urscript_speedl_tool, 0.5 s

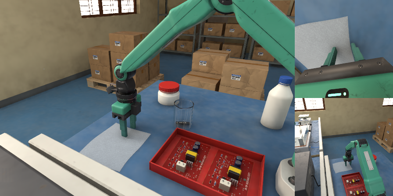R -72 405 567, 0 100 0, 47 0 88, 46. Camera 419, -1 44 90, 100 1 0

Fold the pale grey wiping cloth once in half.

speedl(in_tool([-0.001, -0.028, -0.002, 0.00, 0.02, 0.00]), a=5)
rq_move(222)
